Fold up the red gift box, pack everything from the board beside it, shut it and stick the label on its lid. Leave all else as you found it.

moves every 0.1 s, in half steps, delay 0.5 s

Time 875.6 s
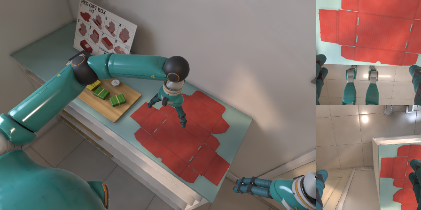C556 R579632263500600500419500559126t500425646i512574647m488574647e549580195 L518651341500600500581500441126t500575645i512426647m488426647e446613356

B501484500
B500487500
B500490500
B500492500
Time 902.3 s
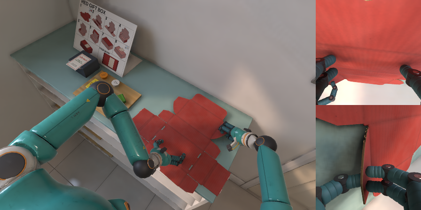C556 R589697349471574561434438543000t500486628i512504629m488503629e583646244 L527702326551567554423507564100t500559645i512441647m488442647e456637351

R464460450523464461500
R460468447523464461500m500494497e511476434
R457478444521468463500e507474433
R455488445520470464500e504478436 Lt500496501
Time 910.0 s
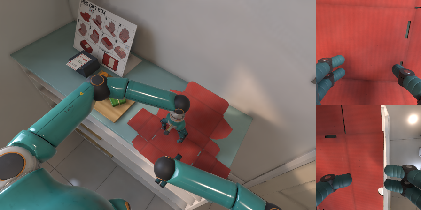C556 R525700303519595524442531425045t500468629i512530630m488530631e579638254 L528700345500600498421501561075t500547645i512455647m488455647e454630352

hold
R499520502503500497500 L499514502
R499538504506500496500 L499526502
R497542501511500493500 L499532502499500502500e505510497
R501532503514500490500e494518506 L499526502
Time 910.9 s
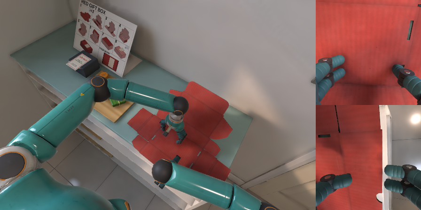C556 R525706303521594527442534426045t500468629i512530630m488530631e579641254 L528703345500600498421501561075t500547645i512455647m488455646e454632352

R511464516
R515464520i500499500
R517464525m500498499 Li500498501m500497501
R520464530i500496499
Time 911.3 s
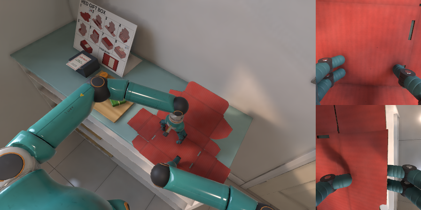C556 R527708305525592531444540428045t500468629i512530630m488530631e578643255 L528703345500600498421501561075t500548645i512455646m488455646e454631352

R523464533m500496498 Lt500500501i500498501
R526468536i500495498m500495498
R529474541i500494498m500494498
R531482542i500494499m500494499 Lt500500501m500497501
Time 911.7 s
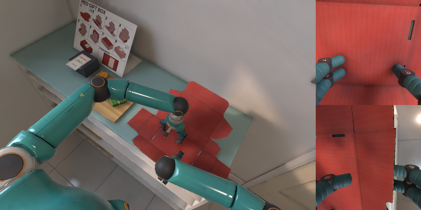C556 R529702307523593529443537427048t500468629i512534631m488533632e579638254 L528703345500600499420501561075t500547645i512455646m488455646e455631352

R531492542
R531500542 Li500498500
R529508539i500496500m500495500
R528514537 L497528501t500501501
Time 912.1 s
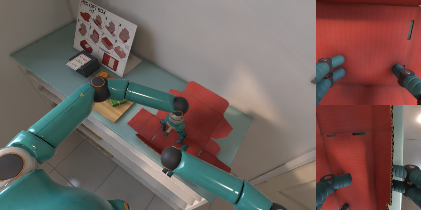C556 R533695313523593529443537427048t500468629i512533630m488533630e580633254 L528703345500600499420501560075t500547645i512454646m488454646e455631352

R525520533
R522524528 Li500498501
R518524523m500497499
R515524520i500499500
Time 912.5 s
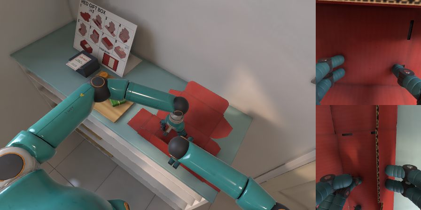C556 R538694321523593529443537426046t500468629i512531630m488531630e580632254 L528703345500600499420501560075t500546646i512454647m488454646e455631352

R513522517i500499501m500497501 Lm500497501
R512520514i500500502m500498502
Ri500500503m500498503 Lt500501500
Ri500501504m500498504
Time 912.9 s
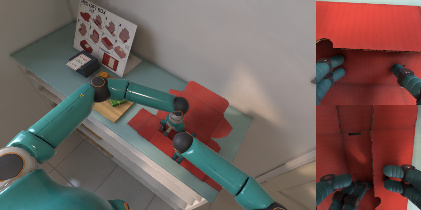C556 R542697326523593529443537426044t500468629i512528630m488530630e579633255 L528703346500600499420501560075t500546646i512454647m488454647e455631352

R510520514
R512520514i500502505m500499505 Li500498500
hold
R509518511i500502505
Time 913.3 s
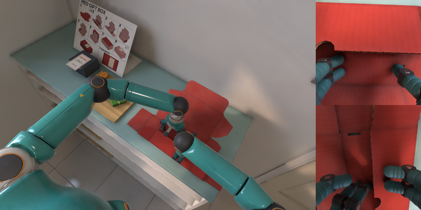C556 R543698326522593529444536426044t500468629i512528628m488530628e579634255 L528703346501600499420501560075t500547646i512454647m488454647e455631352

R503506503i500502505m500499505 Lt500502500
R494492494i500503504
R485486482i500504503 Li500499499m500497500
R478484472 Li500499500
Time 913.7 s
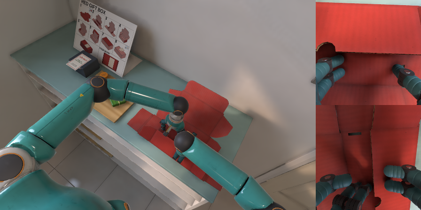C556 R543698327522593529444536426045t500468629i512529629m488530629e579634255 L528703346501600499420501560076t500547646i512454647m488454647e454631352

R475488467i500500498
R475494467i500499497m500501499 Lt500501501
R476502469
R477500467497500501500i500499499m500501498
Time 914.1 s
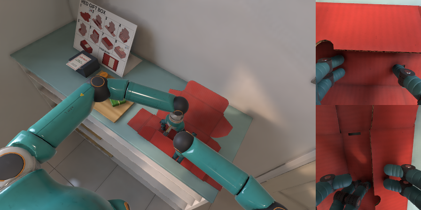C556 R542696325523593529443537426045t500468629i512531633m488529632e580633255 L528703346501600499420502560076t500547645i512454647m488454647e454631352

R483470461491500510500m500501498
R499440460485500520500 Lm500496501
R535446469489496532500
R571468481495494542500
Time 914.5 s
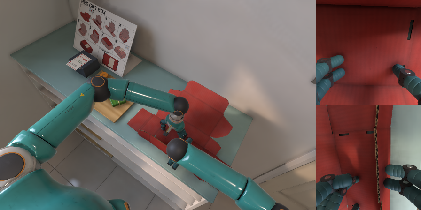C556 R536693318523593530443538427045t500468629i512531631m488530633e580632254 L528703346501600499420501560076t500547645i512453646m488454646e455631352

R594480489500494546500
R599486492503496547500 Li500501500
R601502493505496544500e516506406
R602524491507496538500
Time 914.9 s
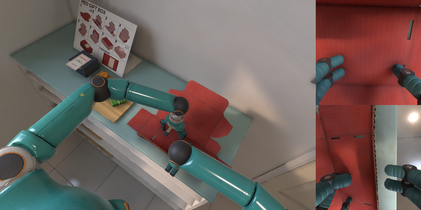C556 R533687310517595525441530425045t500468629i512530631m488530631e582628250 L528703346500600499420501560076t500547645i512453646m488454646e455631352

R594548491508496526500
R576562491508498515500
R544544495504500508500
R515518501
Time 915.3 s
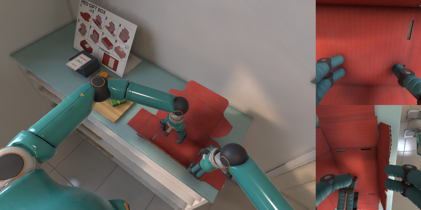C556 R550681306484596524438509422046t500468629i512530631m488531631e591627225 L528703346500600499420501560076t500547646i512453647m488454646e455631352

hold
Li500501501
R501502503
hold
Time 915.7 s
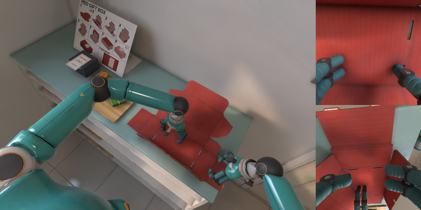C556 R569689304464589528439500421046t500468629i512530631m488531631e592633213 L528703346500600499420501560076t500547646i512454646m488454646e455631352

R503502503 Lm500496501
R503502505
hold
Li500501500
hold
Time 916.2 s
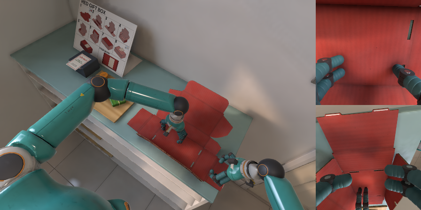C556 R571691304463588529438500421046t500468629i512530631m488531631e592634213 L528703346501600499420501560076t500547646i512454647m488454647e455631352

hold
Rt500497502i500503502m500503502
Rt500481509i500520509m500519509 Lm500495501
Rt500456508i500546509m500546509
Rt500441497i500562497m500561497
Rt500450488i500552488m500552488 Li500502500
hold
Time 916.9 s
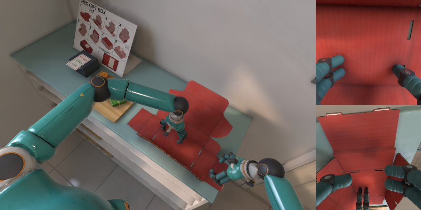C556 R571691304463588529438500421046t500468629i512530631m488531631e592634213 L528703346501600499420501560076t500547646i512454647m488454647e455631352

Rt500488492
hold
hold
R506530508506498508500
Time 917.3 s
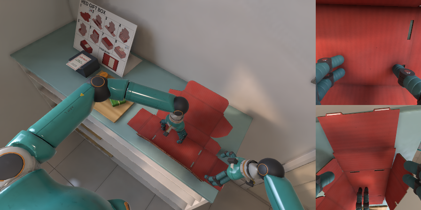C556 R571691304463588529438500421126t500428639i512573641m488573641e592634213 L528703346501600499420501560076t500547646i512454647m488454647e455631352

R508556513513496517500 Li500501500
R506558515513496519500
R502542513510498514500
R496530511508500509500e499516504
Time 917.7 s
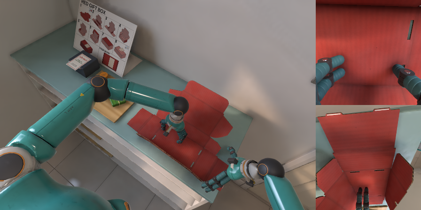C556 R571691304463588529438500421126t500399626i512602629m488602629e592634213 L528703346501600499420501560076t500547646i512454647m488454647e455631352

R494522511504500506500e499510504 Li500499500m500495500
R498512508
hold
hold
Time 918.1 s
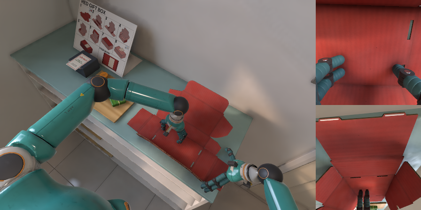C556 R571698306456583533440500420126t500399626i512602629m488602629e591641213 L528703346501600499420501560075t500547646i512455647m488454647e454631352

hold
R497496503t500508508i500490506m500490506
R494490506t500512510i500487508m500487508 Lm500495501
R498488506t500512510i500487508m500488508
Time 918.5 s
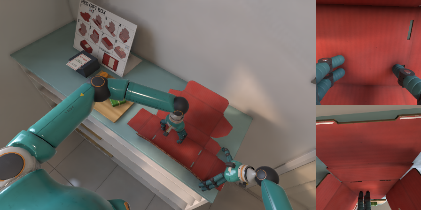C556 R570704308450579536441500419126t500399626i512602629m488602629e591644214 L528703346501600499420501560075t500547646i512454646m488454646e455631352

R503490503t500512509i500488508m500504498
R504490501t500511508i500488509
R504490499499500502500t500511507i500488507
R503492499501500503500t500497498i500487506m500503497
R502492501501500503500i500486504m500502498
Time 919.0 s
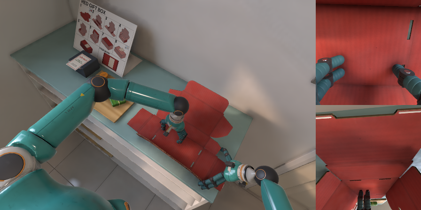C556 R569703308450579536441500419126t500405632i512595633m488595633e591644214 L528703346500600499420501560075t500547646i512454646m488454646e455631352

R499492504501500503500i500491502
R498494506501500503500i500487501 Li500499501
R496494507503500503500i500488500
R491494510503500505500i500489500
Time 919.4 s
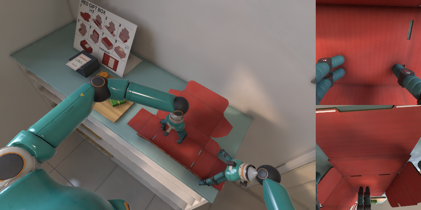C556 R570700308450579536441500419126t500416641i512583642m488598632e591643214 L528703346500600499420501560075t500547646i512454646m488454646e455631352

R487494513503500505500i500489500
R482494515504498506500i500488500
R479494518i500488500 Li500498500
R477494520503500503500t500507504i500498500m500497503
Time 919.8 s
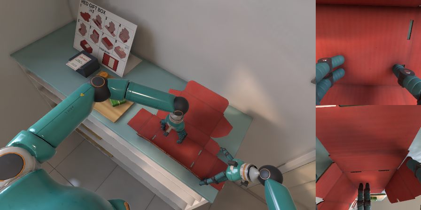C556 R570698308449577538441500420126t500412638i512566647m488600630e591642213 L528703346500600499420501560075t500547646i512454646m488454646e455631352

R476496522503500505500t500520509i500491500m500488508
R474498521t500532512i500482499m500480513
R470500526t500531509i500479498m500478512e499500523
R463504530t500526507i500481497m500476510e498500527
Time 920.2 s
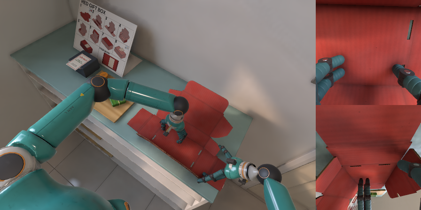C556 R567696310446574540441500420126t500411637i512551647m488600630e591643214 L528703346501600499420501560075t500547646i512454647m488454647e454631352

R461508529t500527505i500483496m500473509
R463510524t500531501i500484496m500475508 Lt500501500
R472510514t500536496i500484496m500475508 Lt500501500
Rt500535493i500487496m500474506
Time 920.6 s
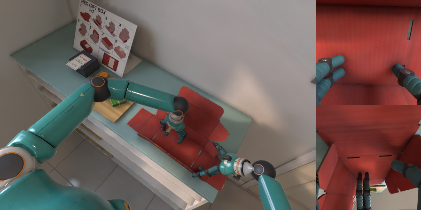C556 R562695314444572541441500420126t500422642i512543647m488595634e591645217 L528703346501600499420501560075t500547646i512454647m488454647e454631352

Rt500532492i500488497m500474503 Lt500497500i500497500
Rt500527492i500489497m500475499 Lt500495500m500494501
Rt500525492i500487498m500475495 Lt500493501i500497501
Rt500518495i500493501m500482496 Lt500492501
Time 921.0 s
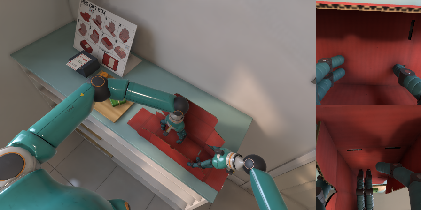C556 R556695320445572542439501421081t500444650i512517643m488568647e590645221 L528703346500600499421501561077t500549646i512455646m488455646e454631352

R492504499t500510498i500501504m500490498 Lt500491501
R498504493t500504499i500508505m500497499 Lt500490501
R512506483502496501500t500501500i500510504m500501499 Lt500490501
R533510471504496506500t500501500i500508503m500503499 Lt500489500
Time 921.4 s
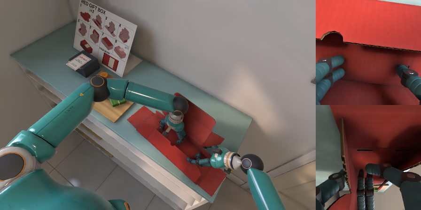C556 R555695321445572543439500421047t500463646i512502639m488552651e590646222 L528703345501600498422502562081t500553645i512454646m488454646e454631352

R551512460506496508500t500502500i500506502m500504499 Lt500489500m500498501
R559516454505498510500t500501500i500504502e502506456 Li500501500m500499501
R554516463506500508500i500504502 Lt500490500m500500501
R533512481t500499500m500498501 Lt500489500i500502500m500501501
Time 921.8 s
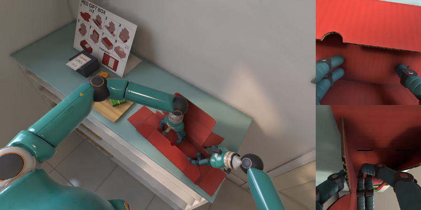C556 R555695320444572542439500421046t500461645i512498642m488549648e590646222 L527703345501600498422502562081t500552645i512453647m488452646e454631352

R516508495m500497501
Li500503500m500502501
Ri500501500
R509508499 Lt500489501m500503501
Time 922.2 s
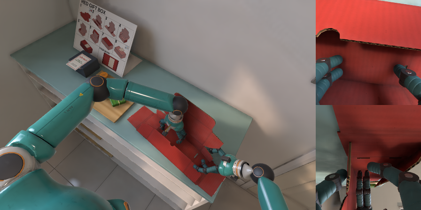C556 R561696314440567544441500419056t500458646i512506644m488556646e590648214 L527703346501600498421501562080t500549645i512451647m488451647e454631352

Rm500496500 Lt500491501i500501500m500501501
R509504499m500498500 Lt500496502i500496501m500497501
R509498499t500499500m500501500 Lm500496501
R514494496t500498500i500501500m500502500 Lt500498501i500495500
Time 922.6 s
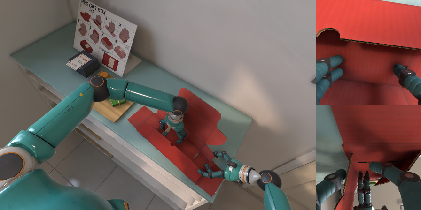C556 R565697311438564545440499420061t500456646i512509646m488559646e590648212 L527703346501600499421501561079t500548645i512452647m488451647e454631352

R521496488t500497500i500503500m500502500 Lt500499501i500494500m500495501
R528500480t500496500i500504500m500502500 Lt500500501i500493500
R532502473t500491500i500514500m500506501 Lt500501500i500496500m500493500
R519498475496504494500t500483500i500529501m500513500 L498518499t500501500i500500499m500492500
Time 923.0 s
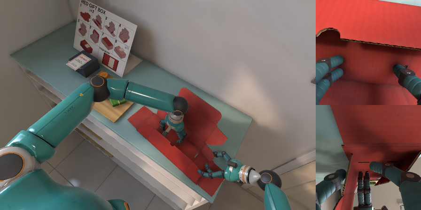C556 R566697311438564545440499420062t500456646i512510646m488560646e590648211 L527703346500600499421501561079t500548646i512452647m488451647e454631352

R494496479486512485500t500478500i500542501m500520494 L497500497t500502500i500502500m500491500
R480490485480514477500t500479499i500550500m500523488e507444484 L494466494498502499500t500503500m500491500
R478486491479512474500t500478494i500545494m500525484e506444502 L488428492501506498500t500503499
R482482498477508474500t500478488i500537487 L479422493501520496500t500503499m500502499
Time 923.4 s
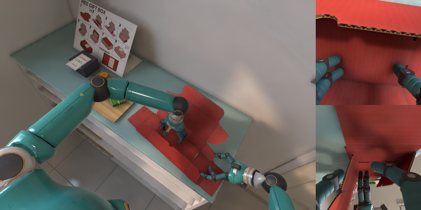C556 R569696308439565545440500420069t500453646i512512646m488564645e590647209 L528703346500600499421501561082t500549646i512447647m488452647e455631352

R488482504477502474500t500474481i500531482 L474442496501538492500m500504500
R492490506481500481500t500480484i500524485m500504497 L473468500499548491500m500504500
R498494506 L474478502501552490500
Rt500496496i500506496 L473486500501552490500
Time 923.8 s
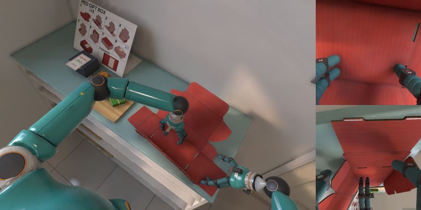C556 R570695303449574543435499424122t500430646i512554649m488584641e591640204 L527700345500600498421501562087t500550646i512448647m488445647e453630353

R501502498500500500500 L473488500501550490500
L477492501500550487500e458496512
L482494503500550487500
L487498500500550487500
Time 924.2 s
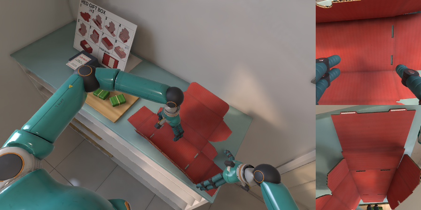C556 R567691303465588532432500426126t500402629i512596633m488602629e592633210 L522686344505600499439504579088t500553645i512448647m488447647e445623356

L492502499498552487500
L499506497497552489500
L506508500497550489500
L513510498496550486500
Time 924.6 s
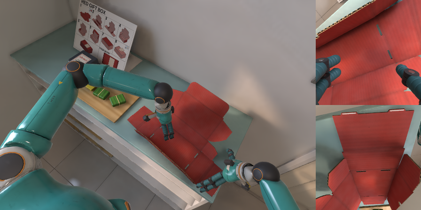C556 R567691303466588532432500427126t500398626i512602629m488602628e592632210 L517683344513599496474507596088t500553645i512448647m488448647e435622359

L516514497496550486500
L516518497496550486500e507522498
L517524499496550486500e511524497
L514548496497542489500e516536497
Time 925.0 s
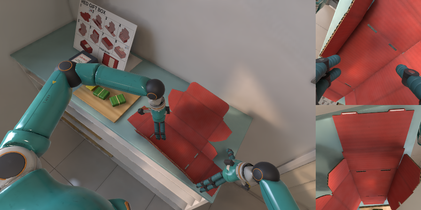C556 R567691303465588532432500426126t500398626i512602629m488602628e592632210 L515683344520598490508508599088t500553645i512448647m488448647e429624361

L508582496498526493500e510550495
L503572499501512496500
L501534498
L501508498
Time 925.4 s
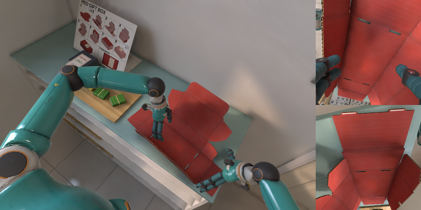C556 R567691303465588532432500426126t500398626i512602629m488602628e592632210 L518686343523595478549508587088t500553645i512448647m488448647e430630361

hold
hold
hold
hold
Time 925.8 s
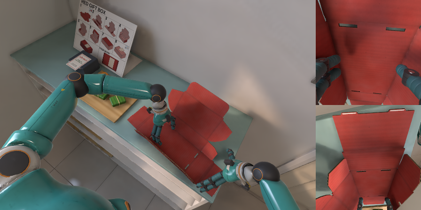C556 R567691303465588532432500427126t500398626i512602629m488602628e592632210 L520697342523593471567506574088t500553645i512448647m488448647e432638360

R499500497
hold
R498500499
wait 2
R497528497508500507500 L500512500
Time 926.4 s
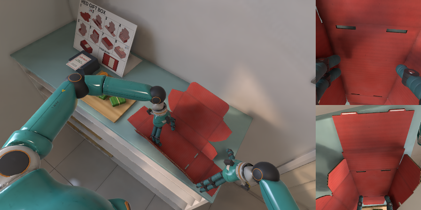C556 R567691303465588532432500426126t500398626i512602629m488602628e592632210 L520699342524593472568505574088t500553645i512448647m488448647e432638360

R494554494514500515500 L501524498
R494558492513500517500 L501532498
R493542496511500512500 L500526500
R491530503508500507500 L497528501
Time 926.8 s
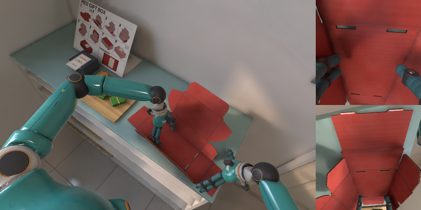C556 R567691303465588532432500427126t500398626i512602629m488602628e592632210 L520699342524593472568505574088t500553645i512448647m488448647e432638360

R491520508504500506500
R496510507
R501502504
Lt500503501i500503501
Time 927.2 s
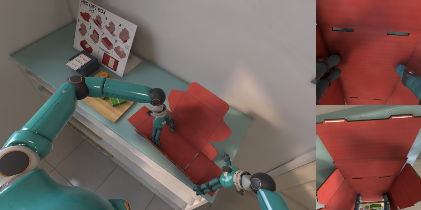C556 R565700302457582539432499426126t500398625i512602629m488602628e591638206 L521702342524593472567504574087t500552645i512447646m488448647e432640359

hold
hold
Lt500504501
R503500503 Li500504501
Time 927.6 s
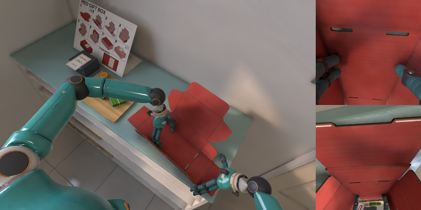C556 R564704302455579541432499426126t500398625i512602629m488602628e591642206 L521702342525593472567504574087t500552645i512446646m488448647e432640359

R504498506 Lt500504500
L496528499
Lt500505500i500504502
Li500504502
hold
R499500504t500509508i500490506m500490506
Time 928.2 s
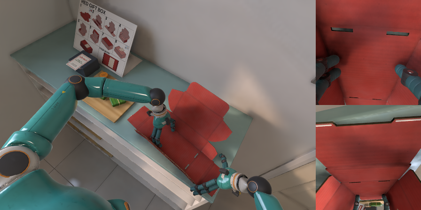C556 R564704302455579541432499426126t500398625i512602629m488602628e591642206 L521702342525593473567504574087t500552646i512447646m488448647e432640359

R496496507t500512510i500487508m500487508
R496490507t500512510i500488507m500487508
R501488504t500513509i500489507m500488508
R503490503t500512508i500488508m500503498 Li500504502
R501492503502500501500t500511508i500488508
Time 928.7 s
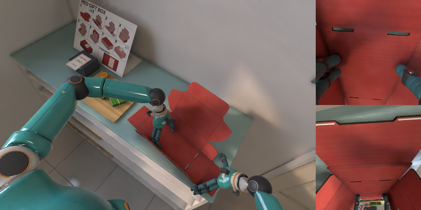C556 R564703303455579541432500426126t500398625i512602629m488602628e591642206 L521702342525593472567504574088t500553646i512448646m488448647e432640359

R501490503501500503500t500510506i500489507 Lt500505500
R502490501501500503500t500497498i500488504e501490496
R501492503501500503500i500488502e501490496
R501494504501500503500i500489501 Li500504501
